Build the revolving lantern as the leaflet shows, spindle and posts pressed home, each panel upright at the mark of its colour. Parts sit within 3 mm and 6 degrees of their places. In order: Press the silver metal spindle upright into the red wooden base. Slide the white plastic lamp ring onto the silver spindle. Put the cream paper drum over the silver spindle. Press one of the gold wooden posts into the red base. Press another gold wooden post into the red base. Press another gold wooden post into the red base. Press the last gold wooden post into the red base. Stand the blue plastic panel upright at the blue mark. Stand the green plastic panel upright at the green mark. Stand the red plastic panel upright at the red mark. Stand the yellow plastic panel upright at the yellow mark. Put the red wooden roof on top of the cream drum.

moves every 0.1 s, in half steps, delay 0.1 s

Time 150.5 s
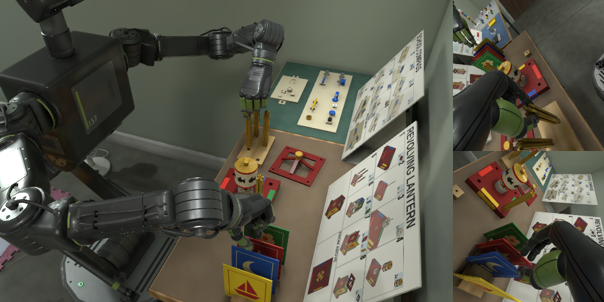C541 R511648357529595489537500593015t514532624i523562625m506561625r490540566l479539559e419619346 L514652467500600500537500593003t515466624i516441625m507455563r490457556l478458551e492636545

L497484499
L497490499
L498494501
hold
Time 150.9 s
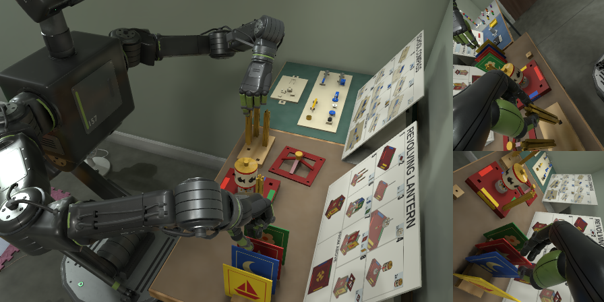C541 R511648357529595489537500593015t514532624i523562625m506561625r490540566l479539559e419619346 L514649467499600500537500593003t515466624i516441625m507455563r490457556l478458551e493635545

hold
L496498495
L492496490
L490496485
L487496479
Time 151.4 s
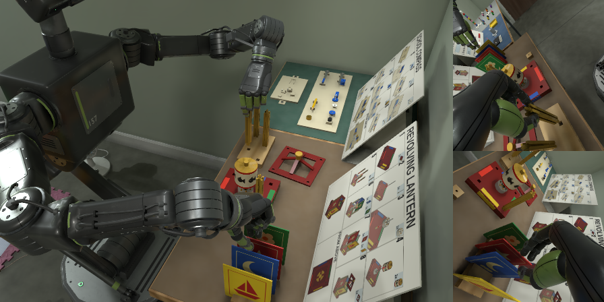C541 R511648357529595489537500593015t514532624i523562625m506561625r490540566l479539559e419619346 L513649466500600500537500593003t515466624i516441625m507455563r490457556l478458551e493635544

L485498474498498501500
L484498470
L482498466
L482498466
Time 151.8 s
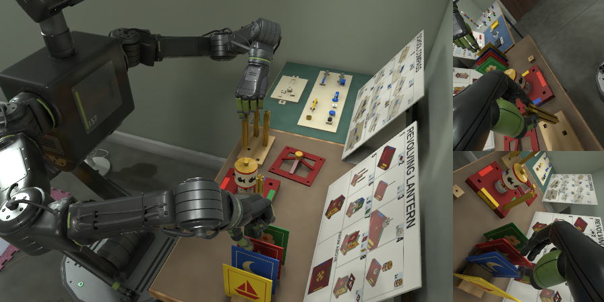C541 R511648357529595489537500593015t514532624i523562625m506561625r490540566l479539559e419619346 L511649460499600500536501593003t515466624i516441625m507455563r490457556l478458551e494635541

L481498464
L484498465
L484496465
L484496465500498500500
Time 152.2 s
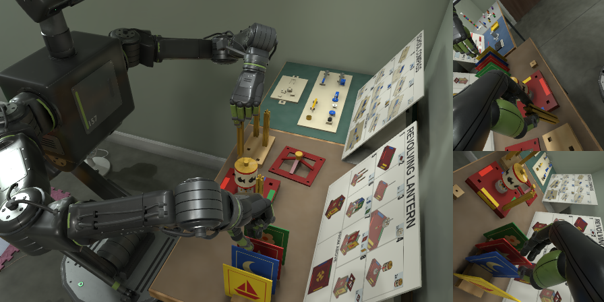C541 R511648357529595489537500593015t514532624i523562625m506561625r490540566l479539559e419619346 L507649452499600500537500593003t515466624i516441625m507455563r490457556l478458551e496635535

L483498464
L483498464
L482498466498500501500
L482498466
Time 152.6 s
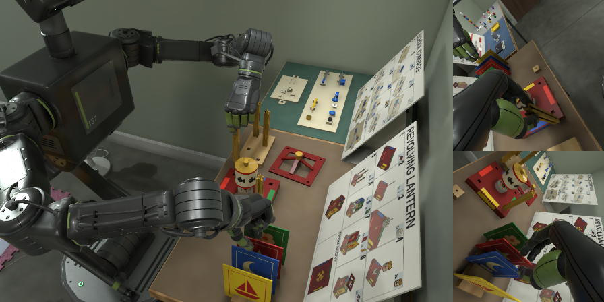C541 R511648357529595489537500593015t514532624i523562625m506561625r490540566l479539559e419619346 L504649444499600500536500593003t515466624i516441625m507455563r490457556l478458551e497635529

L483498468
L480496467
L480496467e504488473
L482496466e503490471
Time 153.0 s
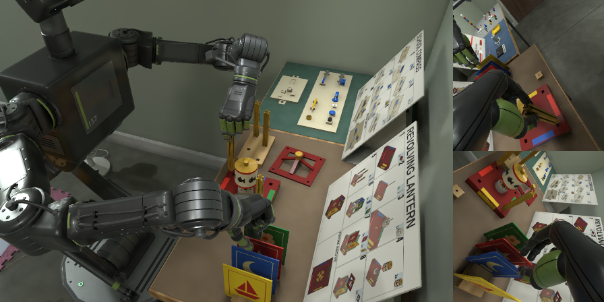C541 R511648357529595489537500593015t514532624i523562625m506561625r490540566l479539559e419619346 L500648437499600500536501593003t515466624i516441625m507455563r490457556l478458551e498635523

L484496465
L486496465
L486494465
L486496465
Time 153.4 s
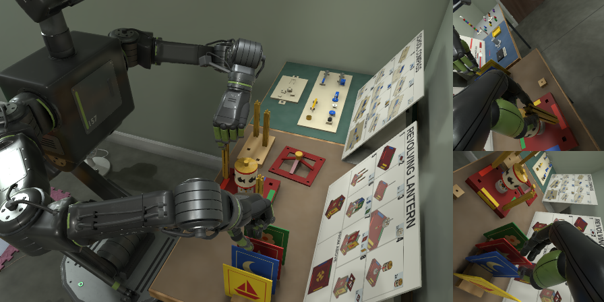C541 R511648357529595489537500593015t514532624i523562625m506561625r490540566l479539559e419619346 L497648429499600500536501593003t515466624i516441625m507455563r490457556l478458551e499633516

L487498467
L487500468
L487500468
L490502470
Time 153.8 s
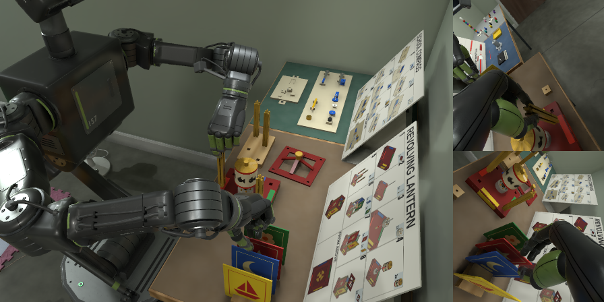C541 R511648357529595489537500593015t514532624i523562625m506561625r490540566l479539559e419619346 L495648421499600500536501593003t515466624i516441625m507455563r490457556l478458551e498633509

L493504471
L492506475
L493506483
L496504491
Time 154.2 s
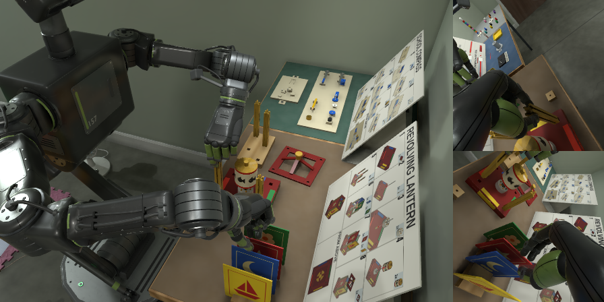C541 R511648357529595489537500593015t514532624i523562625m506561625r490540566l479539559e419619346 L493649414499600500536501593003t515466624i516441625m507455563r490457556l478458551e498632503

L499502496
hold
L499498503
hold
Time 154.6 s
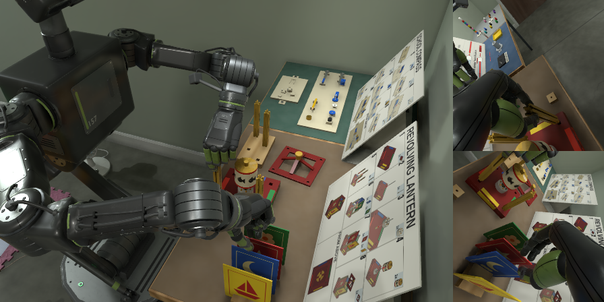C541 R511648357529595489537500593015t514532624i523562625m506561625r490540566l479539559e419619346 L493650412499600500536501593003t515466624i516441625m507455563r490457556l478458551e497633502

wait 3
L500498504
Li501508498
hold
hold
L500500504
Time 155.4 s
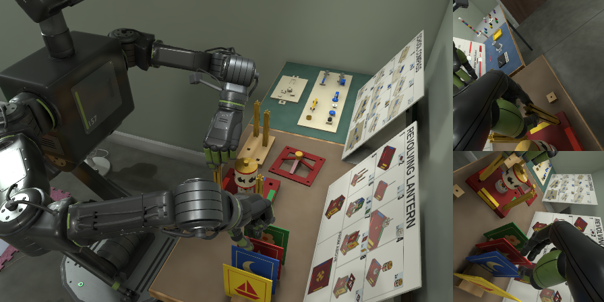C541 R511648357529595489537500593015t514532624i523562625m506561625r490540566l479539559e419619346 L493650413499600499536501593003t515466624i516441625m507455563r490457556l478458551e497633502

L500504506
L500506506
L501506504
hold
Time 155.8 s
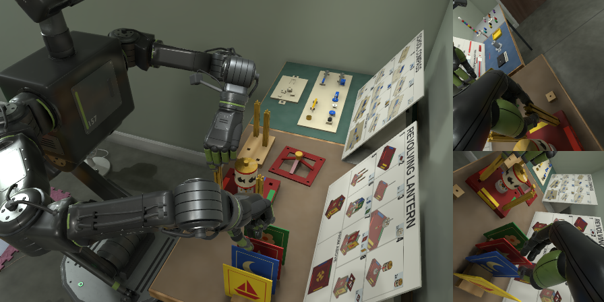C541 R511648357529595489537500593015t514532624i523562625m506561625r490540566l479539559e419619346 L493651413499600499536501593003t515466624i516441625m507455563r490457556l478458551e497634503

L499500503
hold
hold
hold
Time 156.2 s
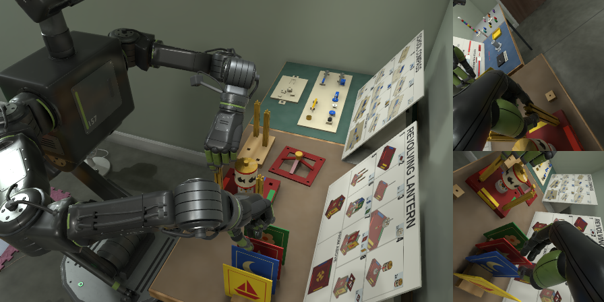C541 R511648357529595489537500593015t514532624i523562625m506561625r490540566l479539559e419619346 L493652413499600500536501593003t515466624i516441625m507455563r490457556l478458551e497634503

L501500502498500501500
L501500502496500501500
L499500503497500503500
L499500503497500503500
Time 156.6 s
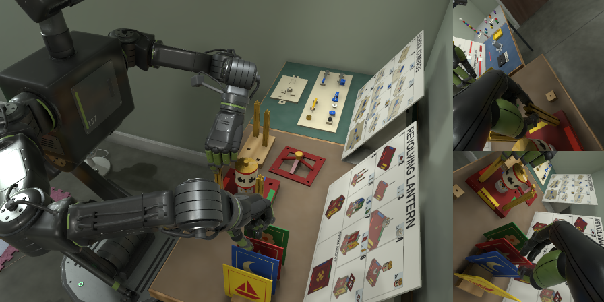C541 R511648357529595489537500593015t514532624i523562625m506561625r490540566l479539559e419619346 L493652413498600498536503593003t515466624i516441625m507455563r490457556l478458551e497635503

hold
L499498503498500501500
hold
hold
hold
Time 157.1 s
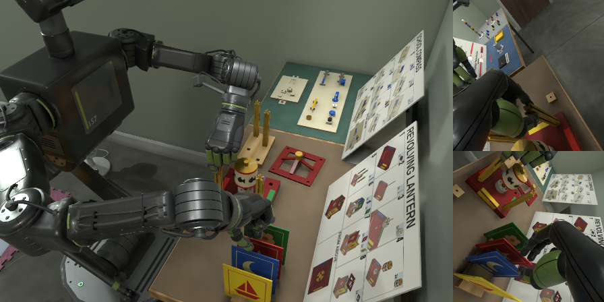C541 R511648357529595489537500593015t514532624i523562625m506561625r490540566l479539559e419619346 L493652413496600497536504593003t515466624i516441625m507455563r490457556l478458551e497636504

hold
L501498502
L500498500498500501500
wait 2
L499498503
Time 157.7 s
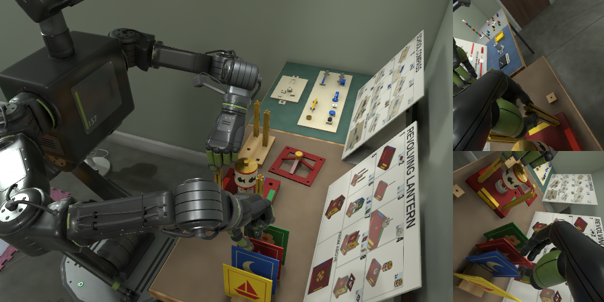C541 R511648357529595489537500593015t514532624i523562625m506561625r490540566l479539559e419619346 L493653413496600496536505593003t515466624i516441625m507455563r490457556l478458551e497636504

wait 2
Lt500492498i502509497
L498498505
L498500505
hold
